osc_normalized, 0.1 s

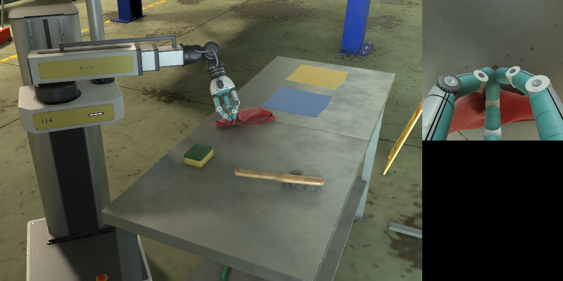R 230 590 59, 54 16 -82, -59 -62 -52, 1, tips 0 -5 146, 6 8 146, -8 5 143. Camera 1637 34 792, -83 28 -48, 32 95 0

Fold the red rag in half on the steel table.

[0.010, -0.028, -0.002, 0.000, 0.000, 0.014, 0.54, 0.000, 0.000, 0.000, 0.000, 0.000, 0.000, 0.000, 0.000, 0.000]
